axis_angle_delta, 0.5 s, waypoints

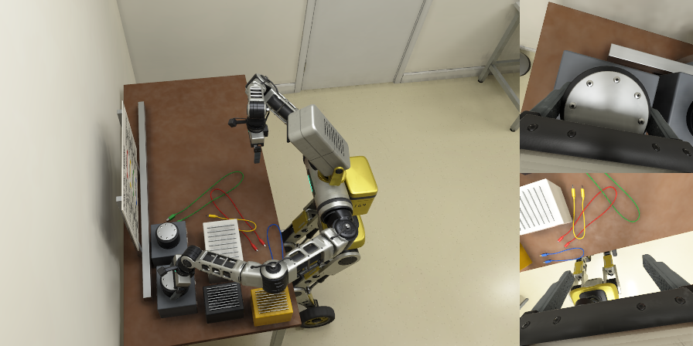R 301 -160 378, 0 0 -100, 0 -100 0, 110. L 655 230 121, 41 2 -91, 4 -100 0, 102. Base. Camera 507 895 1704, -13 -57 -81, -99 15 5

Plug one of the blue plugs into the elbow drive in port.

right position: 0.0 -0.1 0.0
left position: -0.1 -0.2 0.9; rotation: 0.00 0.44 -0.90 0.2; gripper: 8.5
base: 0.0 0.0 0.0
